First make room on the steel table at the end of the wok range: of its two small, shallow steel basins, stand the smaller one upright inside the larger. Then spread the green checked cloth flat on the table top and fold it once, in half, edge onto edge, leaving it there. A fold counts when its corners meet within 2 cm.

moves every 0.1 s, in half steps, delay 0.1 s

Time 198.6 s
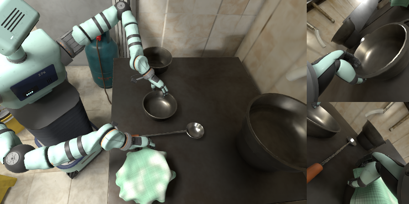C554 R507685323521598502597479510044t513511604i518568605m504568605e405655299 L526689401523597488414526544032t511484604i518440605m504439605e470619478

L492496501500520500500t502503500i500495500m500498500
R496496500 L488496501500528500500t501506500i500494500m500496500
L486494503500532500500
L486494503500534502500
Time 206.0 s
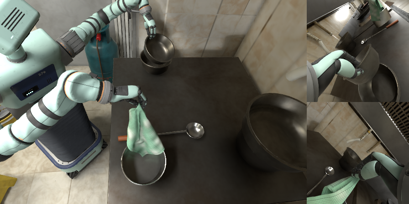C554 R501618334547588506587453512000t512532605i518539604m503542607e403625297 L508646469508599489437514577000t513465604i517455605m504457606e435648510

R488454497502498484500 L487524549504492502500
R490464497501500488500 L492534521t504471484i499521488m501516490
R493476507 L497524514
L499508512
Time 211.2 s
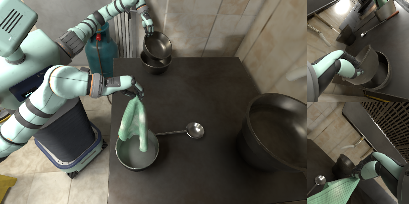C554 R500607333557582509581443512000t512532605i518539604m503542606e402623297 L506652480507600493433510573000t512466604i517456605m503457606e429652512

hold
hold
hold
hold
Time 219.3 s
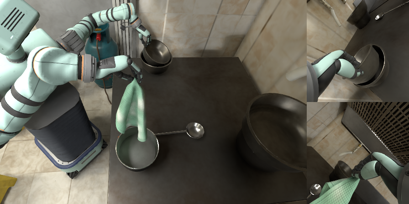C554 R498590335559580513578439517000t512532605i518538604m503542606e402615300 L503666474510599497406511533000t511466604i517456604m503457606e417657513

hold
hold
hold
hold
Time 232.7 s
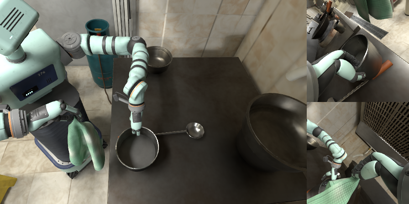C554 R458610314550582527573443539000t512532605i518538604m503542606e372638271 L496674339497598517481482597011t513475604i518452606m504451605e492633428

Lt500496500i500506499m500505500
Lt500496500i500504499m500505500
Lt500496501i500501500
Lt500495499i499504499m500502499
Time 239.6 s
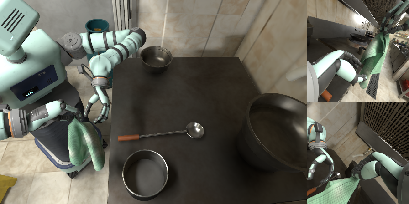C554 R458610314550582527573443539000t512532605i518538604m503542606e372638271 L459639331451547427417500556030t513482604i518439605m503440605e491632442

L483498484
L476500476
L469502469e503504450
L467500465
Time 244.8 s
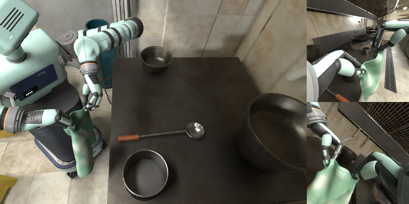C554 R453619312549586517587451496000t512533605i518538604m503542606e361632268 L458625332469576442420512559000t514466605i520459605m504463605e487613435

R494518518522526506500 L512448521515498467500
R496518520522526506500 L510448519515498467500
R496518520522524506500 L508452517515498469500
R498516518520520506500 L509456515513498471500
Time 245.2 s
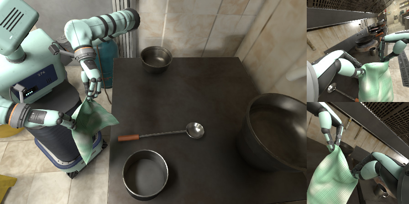C554 R452623315548585521586458471000t512533604i518538604m503542606e361629269 L462615337490587452424525560000t513466605i520459605m504463604e483604435

R499512514514516505500 L507462513510498477500
R497510510510512505500 L505470511508498483500
Rt505532481 L503480508503498490500
R498504500500502500500
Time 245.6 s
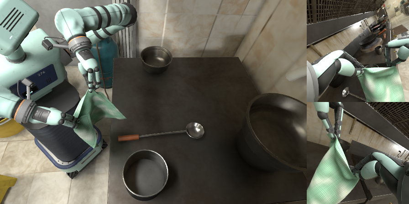C554 R452626319548584525583466456000t513536604i518540605m503541606e363627270 L464608339506591460428532562000t513466605i520458606m504463604e480599433

hold
L499490506
hold
hold
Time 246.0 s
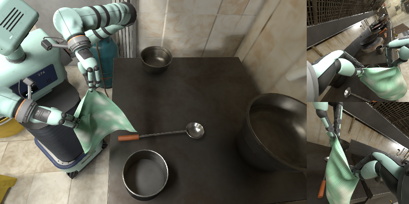C554 R452626319548584525582466454000t513536604i518540605m503541606e363627270 L464608340508592460429533562000t514466605i520457606m504464604e480599433

hold
hold
hold
hold
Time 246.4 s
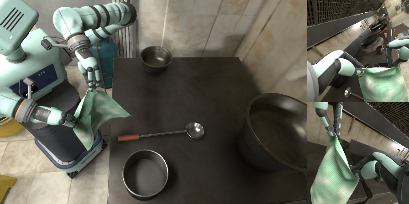C554 R452626319548584524582466454000t513536604i518540605m503541606e363627270 L464608340508592461429533562000t515466605i520458606m504464604e480598433

hold
hold
hold
hold
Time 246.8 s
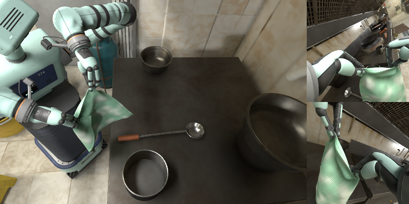C554 R452626319548584524582466454000t513536604i518540605m503541606e363627270 L464608340508592460429533562000t515467606i520458606m504465603e480598433

hold
R496500500
hold
hold
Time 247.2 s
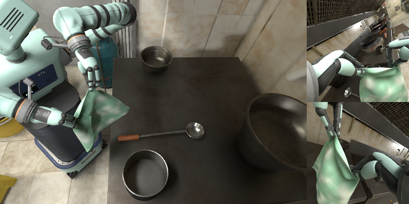C554 R452626319548584524582466454000t513536604i518540605m503541606e363627270 L464608340508591460429533562000t515467606i520457606m504465603e480599434

hold
hold
hold
hold
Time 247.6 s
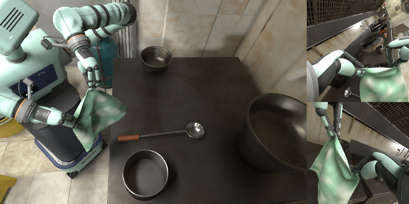C554 R452626319548584524582466454000t513536604i518540605m503541606e363627270 L464608340508591460429533562000t515467606i520457606m504465603e480599434

hold
hold
hold
hold
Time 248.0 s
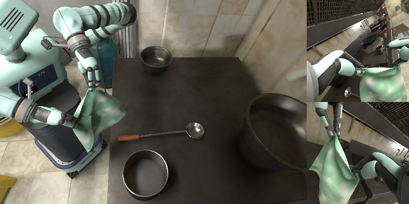C554 R452626319548584524582466454000t513536604i518540605m503541606e363627270 L464608340508591460429533562000t515467606i520457606m504465603e480599434

hold
hold
hold
hold
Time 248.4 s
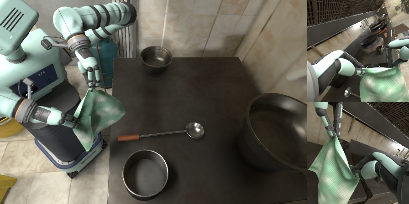C554 R452626319548584524582466454000t513536604i518540605m503541606e363627270 L464608340508591460429533562000t515467606i520457606m504465603e480599434

hold
hold
hold
hold
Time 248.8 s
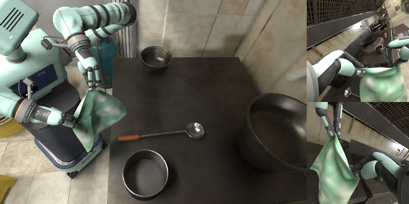C554 R452626319548584524582466454000t513536604i518540605m503541606e363627270 L464608340508591460429533562000t515467606i520457606m504465603e480599434

hold
hold
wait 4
R500496504t504531482i496479488
R503492506t503521489i498487493m501494495
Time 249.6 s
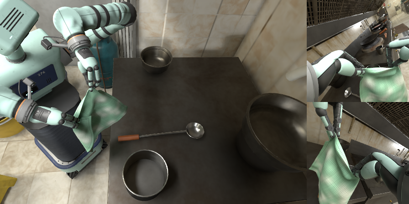C554 R452626319548584524582466454000t513536604i518540605m503541606e363627270 L464608340508591460429533562000t515467606i520457606m504465603e480599434

R503492506t501497499i500506500m500510499
R502494502502498502500t500479501i500523501m501521500
R495500493504496502500t500473502i501523501m501524500
R488506483508492501500t500475501i499521500 L498498500500502500500t500480492
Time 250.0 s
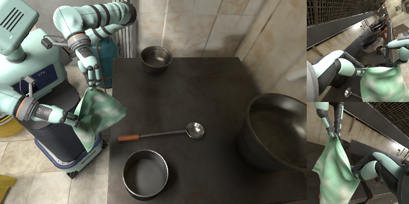C554 R453625320547584525583467455003t513533603i518547605m503550605e365626270 L464607340508591460429533562000t514466605i520458606m504465603e480598434

R481512470514490501500t500489499i499509499 L498498500500508500500
R477516464516488504500t500498499m500502499 L498498500498516500500
R476518461516486506500t500501500 L500498500500526498500
R478518462518486506500e459542490 L500498502500532498500
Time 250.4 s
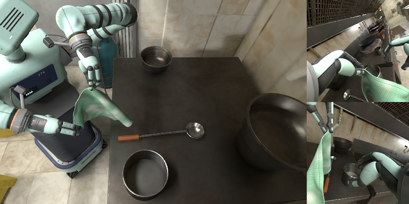C554 R449628314544583536586472458043t513511604i518566605m504567605e357632267 L464607340505591459433533566000t514466605i520458605m504465603e481600435

R480518462518486504500 L500498504500534500500
R483520464518486504500 L502496502500536498500
R489522471518486504500 L500498500500536498500
R498524476518486506500 L500498500498534498500
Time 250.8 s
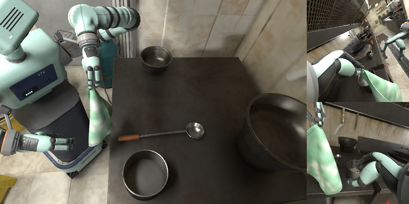C554 R445633306536578551591481464042t513512605i517567605m503567605e348640266 L464607340496591460452534581000t514467606i520459605m504464604e484607438

R506524482518484506500 L500496502498534498500
R513526491516484504500 L502496502500534498500
R518528496516484504500 L502498502500534498500
R524528498516484506500 L500498502500536500500
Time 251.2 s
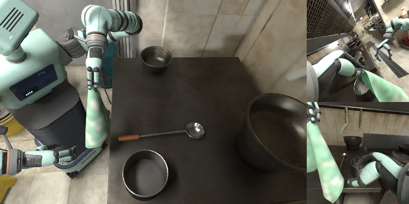C554 R446639302527572564596488473042t513512605i517567605m503567605e348647266 L465607340488591462476535591000t513467606i520459605m504464604e487613438

R526530500514484505500 L498498502500536500500
R528530503516484504500 L500498500500534498500
R528530503516484504500 L500498500500534498500
R528530503516486504500 L498496500500534498500
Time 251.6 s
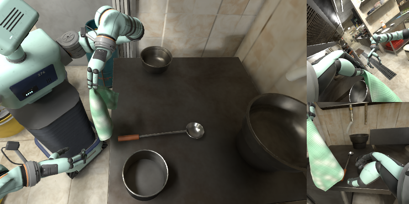C554 R451646302515564575599494485042t513512605i517567605m503567605e356654267 L465607340479592466501535594000t513467605i520459605m504463604e489618435

R528530503516486504500 L498496500500534498500
R528530501514484503500 L498498502500534498500
R526526500514486503500 L498498502500532498500
R524524502512488503500 L500496500500530498500
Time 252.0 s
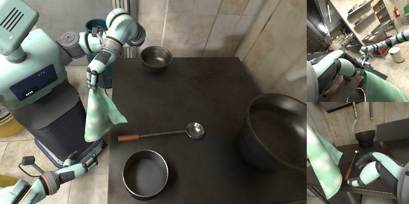C554 R457653302504555584600498497042t513512605i517567605m503567605e365660271 L464607340472592473526534590000t513466605i520459605m504463604e490622428

R518518504510490503500 L498496500500524498500
R512512503508492501500 L496498500500516498500
R504506502 L498498502500508498500
R500500502500500500500
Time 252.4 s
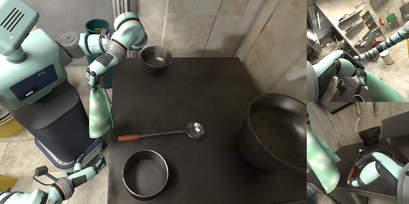C554 R462657303495547588600500505042t513512605i517567605m503567605e372662274 L465607340469592478542534584000t512466605i520459605m504463604e490623423

L498496502500500500500
hold
hold
hold
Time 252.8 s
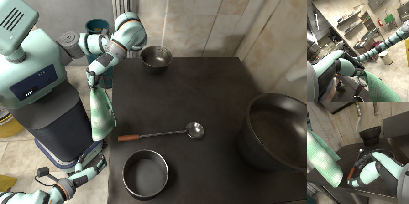C554 R462657303495547588600500505042t513512605i517567605m503567605e372663274 L465607340468593479543534584000t512466605i520459605m504463604e489622422

hold
R500496502
hold
hold
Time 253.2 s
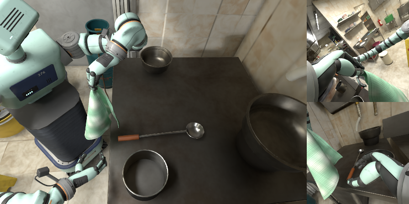C554 R462657303495547588600500505042t513512605i517567605m503567605e373663274 L465607340468593479543534584000t512466605i520459605m504463604e490622422

hold
hold
hold
hold
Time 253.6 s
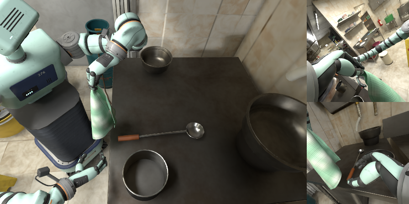C554 R462657303495547588600500505042t513512605i517567605m503567605e373662274 L465607340468593479543534584000t512466605i520459605m504463604e490622422

hold
hold
hold
hold
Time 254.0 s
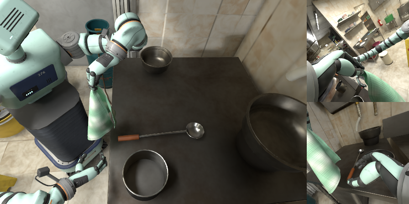C554 R462657303495547588600500505042t513512605i517567605m503567605e373662274 L465607340468593479543534584000t512466605i520459605m504463604e490622422

hold
hold
hold
hold
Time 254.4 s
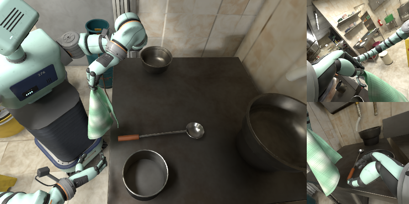C554 R462657303495547588600500505042t513512605i517567605m503567605e373662274 L465607340468593479543534584000t512466605i520459605m504463604e490622422

hold
hold
hold
hold
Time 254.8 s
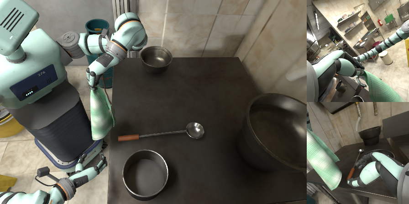C554 R462657303495547588600500505042t513512605i517567605m503567605e373662274 L465607340468593479543534584000t512466605i520459605m504463604e490622422

hold
hold
hold
hold
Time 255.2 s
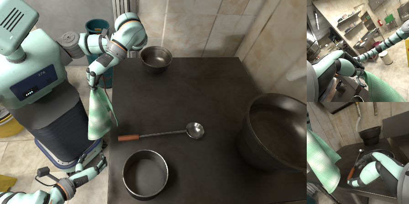C554 R462657303495547588600500505042t513512605i517567605m503567605e373662274 L465607340468593479543534584000t512466605i520459605m504463604e490622422

hold
hold
hold
hold
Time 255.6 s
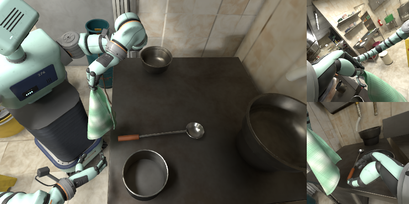C554 R462657303495547588600500505042t513512605i517567605m503567605e373662274 L465607340468593479543534584000t512466605i520459605m504463604e490622422

hold
hold
hold
hold
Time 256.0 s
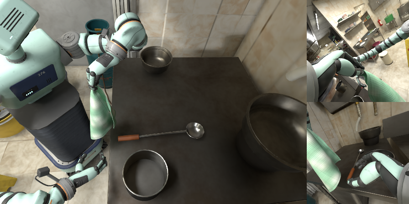C554 R462657303495547588600500505042t513512605i517567605m503567605e373662274 L465607340468593479543534584000t512466605i520459605m504463604e490622422

hold
hold
hold
hold
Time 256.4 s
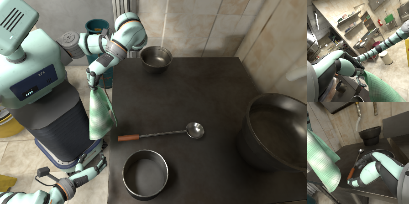C554 R462657303495547588600500505042t513512605i517567605m503567605e373662274 L465607340468593479543534584000t512466605i520459605m504463604e490622422

hold
hold
hold
hold
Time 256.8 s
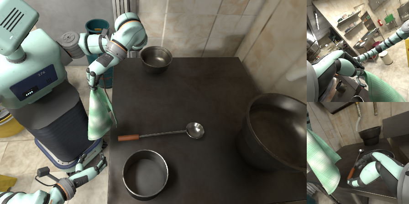C554 R462657303495547588600500505042t513512605i517567605m503567605e373662274 L465607340468593479543534584000t512466605i520459605m504463604e490622422

hold
hold
hold
hold
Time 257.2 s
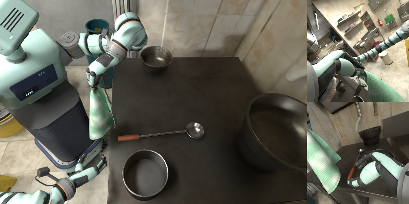C554 R462657303495547588600500505042t513512605i517567605m503567605e373662274 L465607340468593479543534584000t512466605i520459605m504463604e490622422

hold
hold
hold
hold
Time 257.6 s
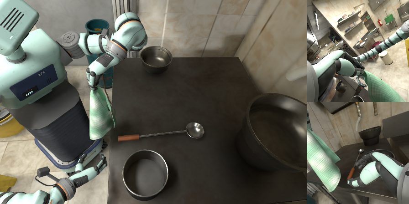C554 R462657303495547588600500505042t513512605i517567605m503567605e373662274 L465607340468593479543534584000t512466605i520459605m504463604e490622422

hold
hold
hold
hold
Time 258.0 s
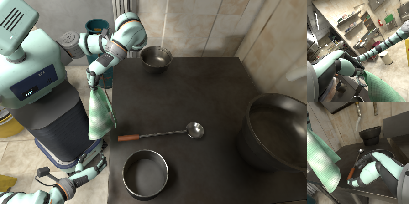C554 R462657303495547588600500505042t513512605i517567605m503567605e373662274 L465607340468593479543534584000t512466605i520459605m504463604e490622422

hold
hold
hold
hold
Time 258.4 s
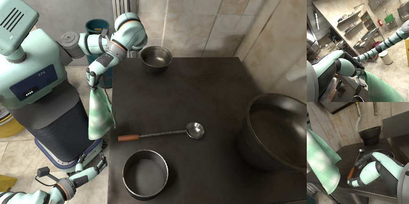C554 R462657303495547588600500505042t513512605i517567605m503567605e373662274 L465607340468593479543534584000t512466605i520459605m504463604e490622422

hold
hold
hold
hold
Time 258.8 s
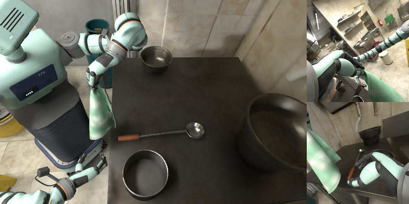C554 R462657303495547588600500505042t513512605i517567605m503567605e373662274 L465607340468593479543534584000t512466605i520459605m504463604e490622422

hold
hold
hold
hold
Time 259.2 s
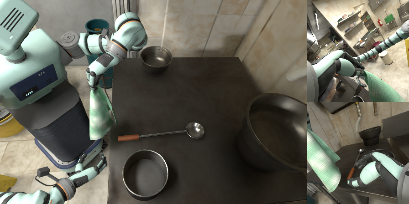C554 R462657303495547588600500505042t513512605i517567605m503567605e373662274 L465607340468593479543534584000t512466605i520459605m504463604e490622422

hold
hold
hold
hold
